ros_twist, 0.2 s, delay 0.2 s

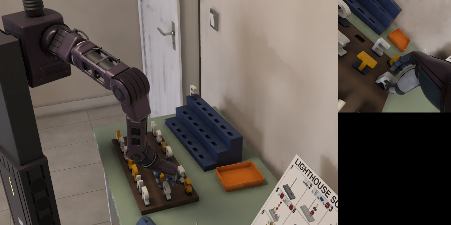R 227 -439 80, 0 0 -100, 93 -36 0, 31, tips 12 17 104, 20 61 105, 5 61 105, -9 34 55, -18 33 50. Base. Camera -541 -1447 1063, 54 69 -48, 77 -64 -4

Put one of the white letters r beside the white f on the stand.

twist: {linear: {x: 0.011, y: 0.001, z: -0.003}, angular: {x: 0.00, y: 0.00, z: 0.00}}
gripper: {position: 0.031}
thumb: {thumb_x: 0.000, thumb_y: 0.000, thumb_z: 0.000}
index: {index_x: 0.000, index_y: 0.000, index_z: 0.000}
middle: {middle_x: 0.000, middle_y: 0.000, middle_z: 0.000}
ring: {ring_x: 0.000, ring_y: 0.000, ring_z: 0.000}
little: {little_x: 0.000, little_y: 0.000, little_z: 0.000}
cmd_vel: {linear: {x: 0.000, y: 0.000}, angular: {z: 0.00}}
